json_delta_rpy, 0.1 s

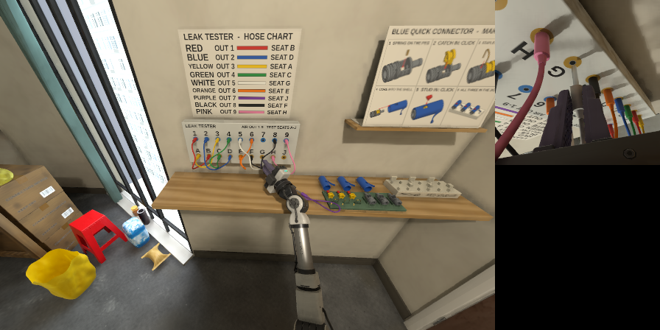R 865 -114 976, 88 42 23, 4 40 -91, 13. Base. Camera 259 -5 1365, 84 -5 -54, -6 -100 0

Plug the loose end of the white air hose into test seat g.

{"arm": {"position": {"x": 1.3, "y": 0.4, "z": -0.1}, "grip": 0.00}}
